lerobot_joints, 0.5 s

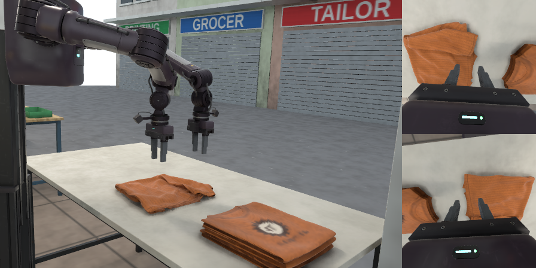R joints 80 8 -105 89 -73 -10 135, 410 27 205, 0 -1 -100, -58 82 0, 44. L joints 88 19 -117 65 -64 9 -6, 574 153 206, 0 -1 -100, 58 -82 1, 43. Torso joints 933. Base. Camera 390 -1258 524, 13 98 -18, 99 -12 5
{"right_j1.pos": 79.8, "right_j2.pos": 8.5, "right_j3.pos": -105.3, "right_j4.pos": 88.9, "right_j5.pos": -72.9, "right_j6.pos": -10.0, "right_j7.pos": 135.0, "right_grip.pos": 40, "left_j1.pos": 87.9, "left_j2.pos": 18.8, "left_j3.pos": -116.8, "left_j4.pos": 65.0, "left_j5.pos": -63.8, "left_j6.pos": 9.2, "left_j7.pos": -5.8, "left_grip.pos": 39, "t1.pos": 932.8, "forward.pos": 0.0, "left.pos": 0.0, "turn_left.pos": 0.0}

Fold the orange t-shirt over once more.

{"right_j1.pos": 79.8, "right_j2.pos": 6.7, "right_j3.pos": -105.3, "right_j4.pos": 87.4, "right_j5.pos": -73.4, "right_j6.pos": -9.8, "right_j7.pos": 135.5, "right_grip.pos": 40, "left_j1.pos": 87.9, "left_j2.pos": 20.1, "left_j3.pos": -116.9, "left_j4.pos": 65.6, "left_j5.pos": -63.3, "left_j6.pos": 9.2, "left_j7.pos": -6.6, "left_grip.pos": 39, "t1.pos": 932.8, "forward.pos": 0.6, "left.pos": -48.2, "turn_left.pos": -0.2}
